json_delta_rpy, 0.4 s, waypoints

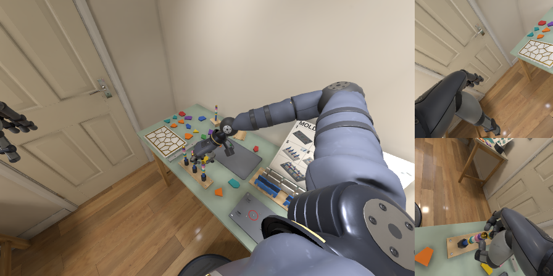R 457 -221 147, 0 0 -100, 42 91 0, 12, tips 18 28 106, 17 66 108, 6 43 74, -10 41 66, -21 39 59. L 549 216 439, 0 0 -100, -100 0 0, 96, tips 15 12 123, 21 -106 124, 4 -106 125, -13 -107 122, -28 -104 102. Base. Head -31 44. Camera 121 -43 669, 62 -37 -69, -51 -86 0

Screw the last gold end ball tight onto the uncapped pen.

{"right": {"position": {"x": -1.0, "y": 2.2, "z": -0.2}, "rotation": {"roll": 0.4, "pitch": 0.2, "yaw": 35.4}, "thumb": {"thumb_x": 0.1, "thumb_y": 0.1, "thumb_z": 0.0}, "index": {"index_x": -0.1, "index_y": 0.4, "index_z": 0.2}, "middle": {"middle_x": 0.4, "middle_y": -0.2, "middle_z": 0.1}, "ring": {"ring_x": 0.0, "ring_y": 0.0, "ring_z": 0.1}, "little": {"little_x": -0.5, "little_y": 0.1, "little_z": -0.5}}, "left": {"position": {"x": -0.1, "y": 0.4, "z": -0.4}}, "head": {"pan": 0.1, "tilt": 0.1}}
